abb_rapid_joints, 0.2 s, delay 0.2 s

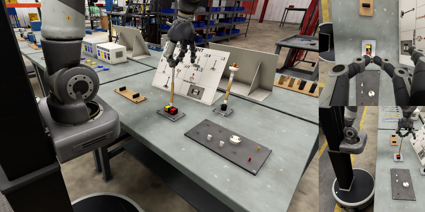R joints -2 2 -7 115 -3 74 -40, 511 36 270, 4 26 -96, 99 8 7, 4, tips 0 -15 175, 30 94 176, 0 12 178, -30 95 176. Torso joints 710. Camera -52 -535 504, 56 66 -50, 77 -64 2
MoveAbsJ [-2.1,1.7,-7.5,114.8,-2.8,73.9,-39.5], vmax, fine, tool0;
g_MoveTo 4.0;
Set_thumb [0.0,-15.3,175.3];
Set_index [30.3,94.0,176.2];
Set_middle [0.0,12.0,178.4];
Set_ring [-30.3,94.5,176.3];
Set_torso [709.7];

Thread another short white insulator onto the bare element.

MoveAbsJ [-2.1,1.9,-7.4,115.5,-2.2,72.8,-39.4], vmax, fine, tool0;
g_MoveTo 0.0;
Set_thumb [0.0,-10.3,173.5];
Set_index [30.3,94.1,176.1];
Set_middle [0.0,3.7,174.7];
Set_ring [-30.3,94.0,175.9];
